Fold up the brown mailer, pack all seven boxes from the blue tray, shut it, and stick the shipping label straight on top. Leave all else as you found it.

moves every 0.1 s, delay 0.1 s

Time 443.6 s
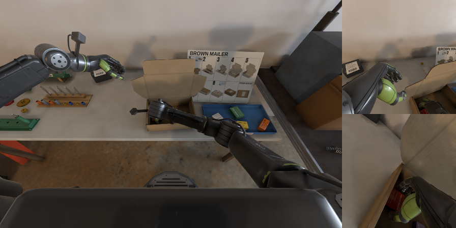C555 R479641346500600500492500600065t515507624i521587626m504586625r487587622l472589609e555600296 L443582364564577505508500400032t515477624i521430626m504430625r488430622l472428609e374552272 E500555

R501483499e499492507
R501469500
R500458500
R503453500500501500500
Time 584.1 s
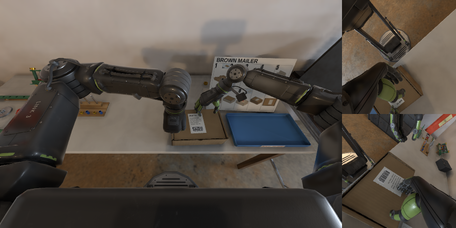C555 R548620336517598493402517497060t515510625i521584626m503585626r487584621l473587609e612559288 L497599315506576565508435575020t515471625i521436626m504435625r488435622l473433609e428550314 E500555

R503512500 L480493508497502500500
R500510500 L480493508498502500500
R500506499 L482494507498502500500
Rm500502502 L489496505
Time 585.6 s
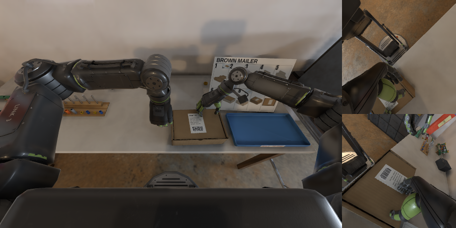C555 R548623337516599493401516497059t515510625i521585625m504582625r487584621l473587609e612561289 L488596319508578561510438578020t515471625i521436626m504435625r488435622l473433609e418550312 E500555

R501501497m499509503 L495498502t500511500i500489500m500489500r500490500l500489500
R501493495 L488495505498501500500t500523500i500478500m500479500r500477500l499478500
R501490485m500509502 L482493507498502500500t500532500i500468500m500473501r500475501l498472497
R501492471499500499500m500502500e513492486 L480493507498502500500t501528499i500470499m500470500r500475501l500479495
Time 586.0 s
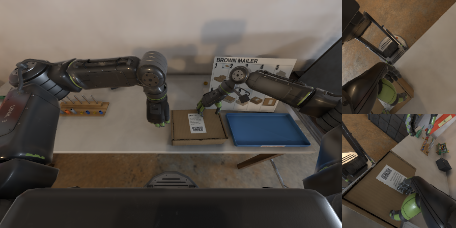C555 R549621334517598493401517497063t515510625i521584625m503591628r487584621l473587609e613560286 L484594321509580560512440579064t515493626i521413626m504415626r487414622l471411609e413549310 E500555

R501500469m501495498 L481493506498502500500t501519497m500479499r500480499l501488495
R500511482499500500500m501494498 L483493506498501500500l501492496
R500514494 L485494506498501501500r500494499
R500509500m500498499 L488496506i500499500
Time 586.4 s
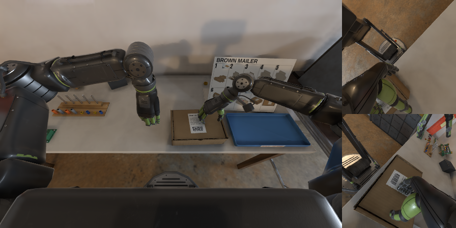C555 R549623326517598492401517496060t515510625i521584625m504585625r487584621l473587609e617559283 L477592324510581557513442580096t516511623i521395624m504395625r487394622l472399604e408549308 E500555

R501501500 L492497503499501500500
R501491499
R495487499m499501502
R487491499m500500501 L500499499
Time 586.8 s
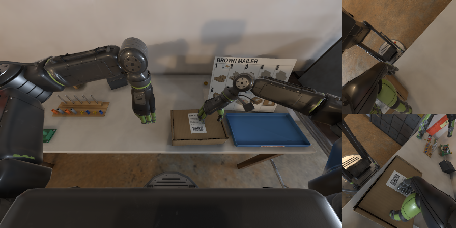C555 R548620326517598491401517496060t515510625i521584625m504585625r487584621l473587609e617559283 L475591325510582556515443581096t515512623i521394624m504394625r487393622l472396603e406548306 E500555

R486501498
R491512498
R497514499
R499508500
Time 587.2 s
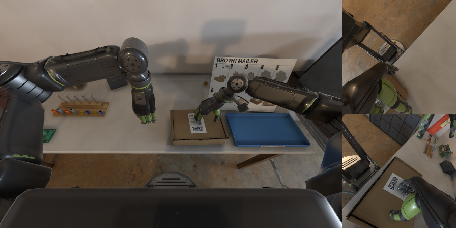C555 R544623326517598492401516496058t515510625i521584625m505582625r487584621l473587609e615561285 L475591325510582556515443581096t515512623i521394624m504394625r487393622l472396603e406548306 E500555

R501501499m499503501
R500491499
R495487499m499504501
R486491499m500501500e494494509
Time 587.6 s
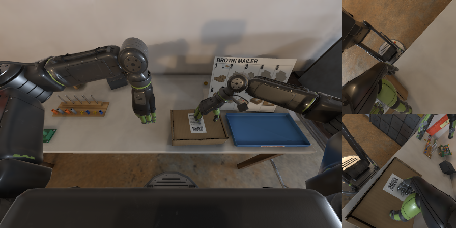C555 R543621326517598491401517496060t515510625i521584625m504585625r487584621l473587609e614560285 L475592325510582556515443581096t515512623i521394624m504394625r487393622l472396603e406548306 E500555

R485501498
R492512498m500499500
R498514499m500499500
R500508499
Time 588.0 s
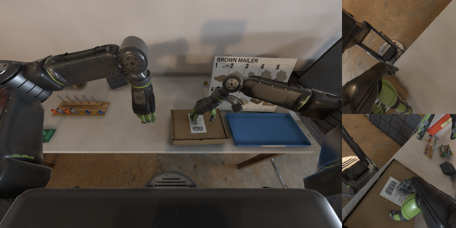C555 R539623326517598492401516496059t515510625i521584625m504583624r487584621l473587609e613560288 L475591325510582556515443581096t515512623i521394624m504394625r487393622l472396603e406548306 E500555

R502501499
R501492499m500503502 L500500500
R495488499
R487490499
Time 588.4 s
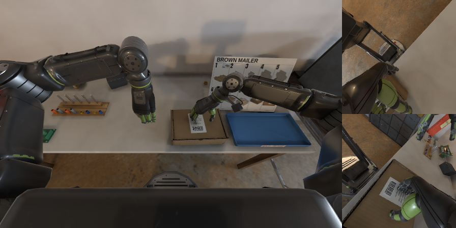C555 R538620325517598491401517496060t515510625i521584625m504585626r487584621l473587609e612559288 L475591325510582556515443581096t515512623i521394624m504394625r487393622l472396603e406548306 E500555

R486500499m500499500
R491511499
R497514499
R500508499
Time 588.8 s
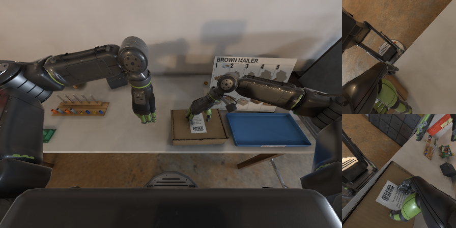C555 R534622326517598492401516496058t515510625i521584625m505582625r487584621l473587609e610561291 L475591325510582556515443581096t515512623i521394624m504394625r487393622l472396603e406548306 E500555

R502507499m499503501
R502506499
Rm499504502
Rm499505502r500501500
Ri499501500m499506502
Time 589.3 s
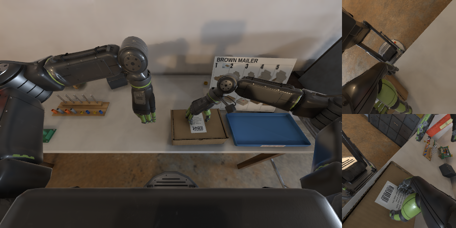C555 R534623326516598492401515496058t515510625i521584625m505581624r487584621l473587609e610561291 L475591325510582556515443581096t515512623i521394624m504394625r487393622l472396603e406548307 E500555

Rr500502501
R502499497m498507503
R503490495
R502487484m499506502
R501491470m501500500r500499499e511492489
R501502471i501500500m501497499
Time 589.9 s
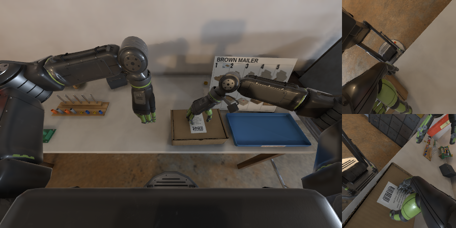C555 R535619321517598491401517496062t515510625i520584625m503588627r487586622l473587609e613559287 L475591325510582556515443581096t515512623i521394624m504394625r487393622l472396603e406548306 E500555

R500515484
R499517495m500497499
R500509499
R503500499m500502501
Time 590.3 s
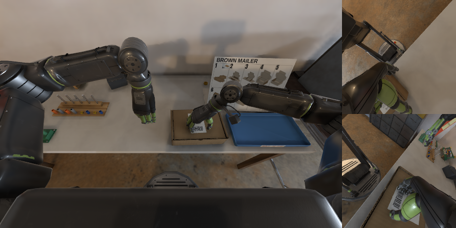C555 R534623315516598492401516496058t515510625i521584625m504582624r487585621l473587609e614561286 L475591325510582556515443581096t515512623i521394624m504394625r487393622l472396603e406548307 E500555

R504489499m500503502
R508486500
R514490500
R513502500m500499500
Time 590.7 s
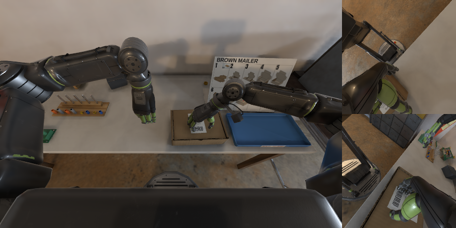C555 R537620315517598492401517496060t515510625i521584625m504585626r487585621l473587609e616559283 L475591325510582556515443581096t515512623i521394624m504394625r487393622l472396603e406548306 E500555

R507514500
R502516500
R499509499
R502500499
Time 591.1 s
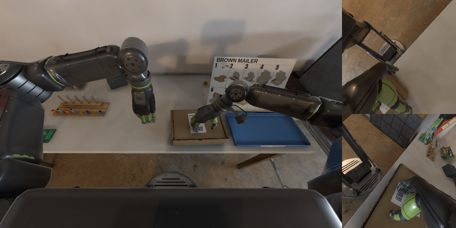C555 R539623316516598492401516496058t515510625i521584625m505582624r487585621l473587609e617561283 L475591325510582556515443581096t515512623i521394624m504394625r487393622l472396603e406548306 E500555

R504489499m499504502
R508486500
R513491500m500501500
R513503499
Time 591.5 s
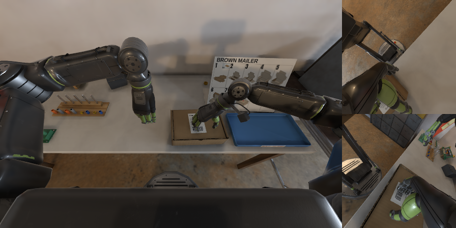C555 R542620315517598492401517496060t515510625i521584625m504585626r487585621l473587609e619559280 L475591325510582556515443581096t515512623i521394624m504394625r487393622l472396603e406548306 E500555

R507515499m500499500e501502498
R501516499
R500508500
R503500500
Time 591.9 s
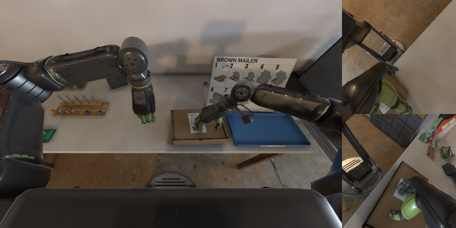C555 R544623316516598492401516496058t515510625i521584625m504582624r487584621l473587609e619559280 L475591325510582556515443581096t515512623i521394624m504394625r487393622l472396603e406548307 E500555

R505490500m499504502
R509486500
R513490499
R512503498m500499500
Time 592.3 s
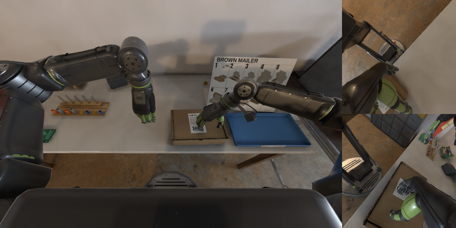C555 R547620315517598491401517496060t515510625i521584625m504585626r487585621l473587609e621557277 L475591325510582556515443581096t515512623i521394624m504394625r487393622l472396603e406548306 E500555

R506515499
R502516500
R500509500
Rm500502501
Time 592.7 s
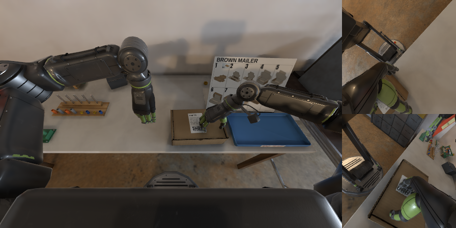C555 R550623316516598492401516496058t515510625i521584625m504582624r487585621l473587609e621559277 L475591325510582556515443581096t515512623i521394624m504394625r487393622l472396603e406548307 E500555

Rm500504502
Ri499501500r500501501
Rm499505502
hold
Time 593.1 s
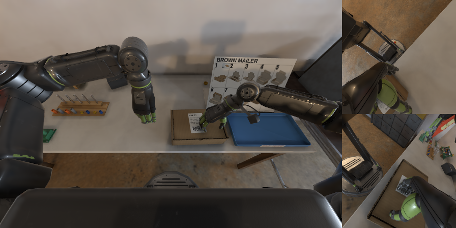C555 R549623316515599492401515496058t515510625i521584625m505582624r488584621l473587609e621559276 L475591325510582556515443581096t515512623i521394624m504394625r487393622l472396603e406548307 E500555

Rm499506502
Rm499507503
hold
Rm498508503
hold
Rm498509503
Rr500501500
Rm498510503
hold
Rm498511503
hold
Rm498512504
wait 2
Rm498513503
Rm498514503r500499500
hold
Rm498515503
hold
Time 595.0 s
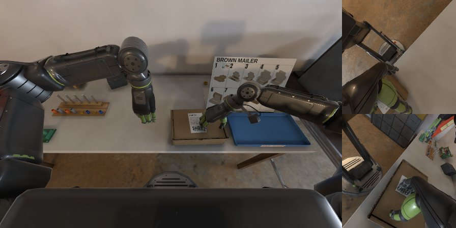C555 R550623316515599493401515496059t515510625i521584625m504583625r488585622l473587609e621559276 L475591325510582556515443581096t515512623i521394624m504394625r487393622l472396603e406548307 E500555

Rm498516502
hold
hold
Rm498516502
Rm498517502
hold
hold
hold
Rm497517502
Rm497518502
hold
hold
hold
Rm498519502
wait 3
R500500499
R501491500m498520502
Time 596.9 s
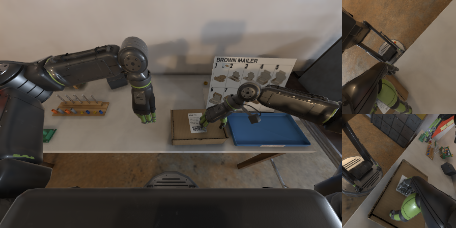C555 R550622316515599492401515496061t515510625i521584625m503587626r488585622l473587609e622559276 L475591325510582556515443581096t515512623i521394624m504394625r487393622l472396603e406548307 E500555

R503484503499501498500
R508480506500503499500m501498499
R515481508501504499500m502487500
R519486511502505500500m502485499
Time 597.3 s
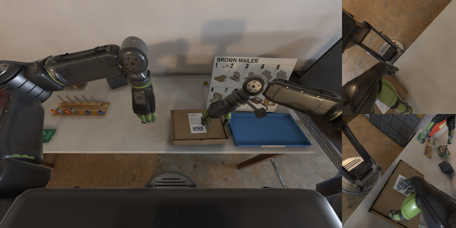C555 R554615318516598492401517500066t515510625i521584625m503596627r488585622l473587609e623556274 L475591325510582556515443581096t515512623i521394624m504394625r487393622l472396603e406548306 E500555

R521489513502506501500m501489499
R522490514501506501500
R522491514501506500500e504493493
R521491514502505500500m500499499
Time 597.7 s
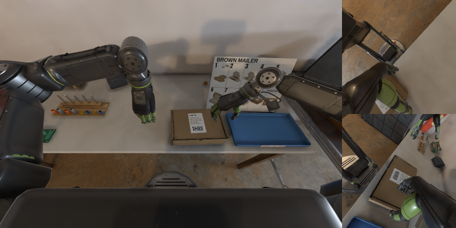C555 R562612324514599492401515508060t515510625i521584625m504585626r488585622l473587609e625555270 L475591325510582556515443581096t515512623i521394624m504394625r487393622l472396603e406548306 E500555

R519491513502505500500
R517492511501505500500
R514493508501504501500
R510495506501503501500
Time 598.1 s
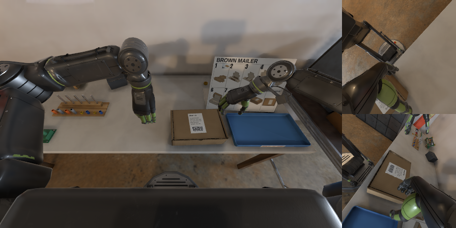C555 R571609330513599493402514516060t515510625i521584625m504584625r488585622l473587609e626553268 L475591325510582556515443581096t515512623i521394624m504394625r487393622l472396603e406548306 E500555

R505497503
hold
hold
hold
hold
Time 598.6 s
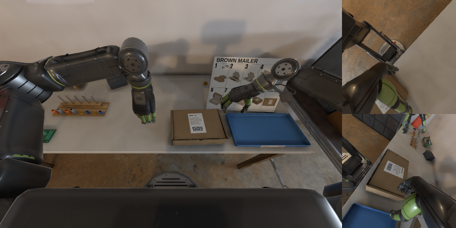C555 R573608331512599494402513518060t515510625i521584625m504584625r488585622l473587609e626553267 L475591325510582556515443581096t515512623i521394624m504394625r487393622l472396603e405548306 E500555

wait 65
R505493496501502500500t500493499i500506500m500506500r500507500l500503500
R512487493501504500500t500481499i500518500m500518500r500519500l500512496
R516482490502505501500t500480499i501520499m500519500r500517500l500512495
R518480490502505501500t500486498m500514500l500510495
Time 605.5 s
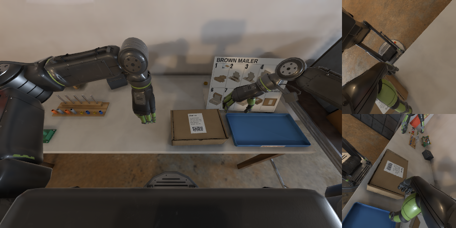C555 R576605329512599494403513522086t515497625i521598626m504597625r487598622l473595607e628552262 L475591325510582556515443581096t515512623i521394624m504394625r487393622l472396603e406548306 E500555

R519480490501505501500t500495499i500504499r500506499l499507496
R519480490501505501500l499506497
R518481490501505501500r500503500l499506497
R516483491501505501500
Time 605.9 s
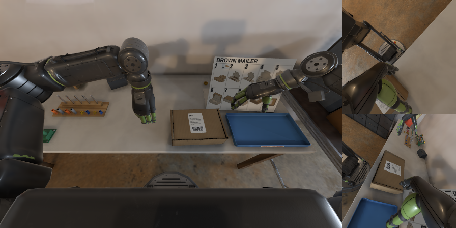C555 R585597325510599496405510529096t515488623i521606624m504606625r487606621l473602604e631550253 L475591325510582556515443581096t515512623i521394624m504394625r487393622l472396603e405548306 E500555

R513486493501504501500
R509489494501503501500
R504494496
hold
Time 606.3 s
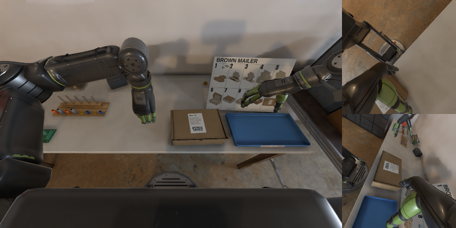C555 R590592322508600497406508534096t515488623i521606624m504606625r487607622l472605602e632549248 L475591325510582556515443581096t515512623i521394624m504394625r487393622l472396603e405548306 E500555

hold
hold
hold
hold
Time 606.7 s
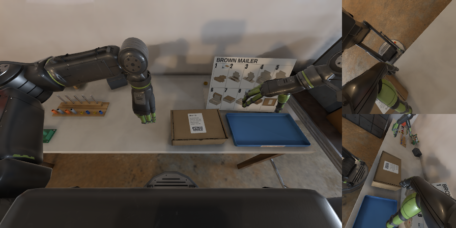C555 R590592322508600497407508535096t515488623i521606624m504606625r487607622l472605602e632549248 L475592325510582556515443581096t515512623i521394624m504394625r487393622l472396603e405548306 E500555

hold
hold
hold
hold
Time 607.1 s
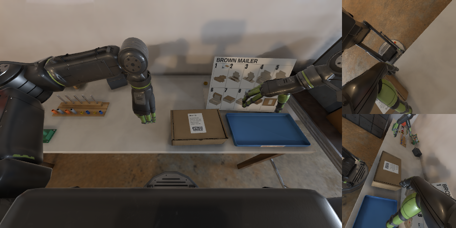C555 R590592322508600497407508535096t515488623i521606624m504606625r487607622l472605602e632549248 L475591325510582556515443581096t515512623i521394624m504394625r487393622l472396603e405548306 E500555

hold
hold
hold
hold
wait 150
done
